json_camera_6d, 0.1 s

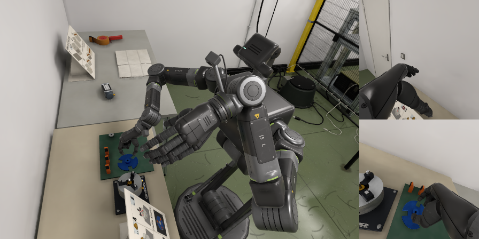R -246 161 1154, -7 87 48, -100 -4 -9, 23, tips 15 21 124, 15 74 125, 6 44 74, -10 41 65, -21 39 59. L -49 37 547, -80 33 50, 33 -46 83, 96, tips 15 12 123, 21 -106 124, 4 -106 125, -13 -107 122, -28 -104 102. Base. Camera 1818, 7 -74 -67
{"right": {"position": [-0.246, 0.161, 1.154], "rotation": [0.059, 0.484, -0.873, -0.995, -0.037, -0.088], "gripper": 0.023, "thumb": [0.015, 0.021, 0.124], "index": [0.015, 0.074, 0.125], "middle": [0.006, 0.044, 0.074], "ring": [-0.010, 0.041, 0.065], "little": [-0.021, 0.039, 0.059]}, "left": {"position": [-0.049, 0.037, 0.547], "rotation": [-0.502, -0.826, -0.255, 0.331, -0.456, 0.826], "gripper": 0.096, "thumb": [0.015, 0.012, 0.123], "index": [0.021, -0.106, 0.124], "middle": [0.004, -0.106, 0.125], "ring": [-0.013, -0.107, 0.122], "little": [-0.028, -0.104, 0.102]}, "base": [0.000, 0.000, 0.000]}

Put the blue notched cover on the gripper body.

{"right": {"position": [-0.248, 0.162, 1.184], "rotation": [-0.195, 0.341, -0.920, -0.968, -0.219, 0.124], "gripper": 0.023, "thumb": [0.015, 0.021, 0.124], "index": [0.015, 0.073, 0.125], "middle": [0.006, 0.044, 0.074], "ring": [-0.010, 0.041, 0.066], "little": [-0.021, 0.039, 0.059]}, "left": {"position": [-0.049, 0.037, 0.547], "rotation": [-0.502, -0.827, -0.255, 0.331, -0.455, 0.827], "gripper": 0.096, "thumb": [0.015, 0.012, 0.123], "index": [0.021, -0.106, 0.124], "middle": [0.004, -0.106, 0.125], "ring": [-0.013, -0.107, 0.122], "little": [-0.028, -0.104, 0.102]}, "base": [0.000, 0.000, 0.000]}
